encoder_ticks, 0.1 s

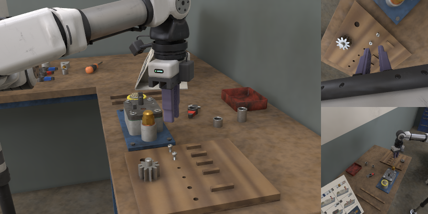R joints 94 103 -74 123 -71 96 -111, 569 -189 114, 0 0 -100, 60 80 0, 18. Torso joints 479. Base. Camera 400 -822 383, 21 91 -36, 97 -24 -3
3117,3217,1207,3452,1244,3140,788,18,479,0,0,2048

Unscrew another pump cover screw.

3106,3274,1209,3466,1293,3103,1107,18,479,0,0,2048
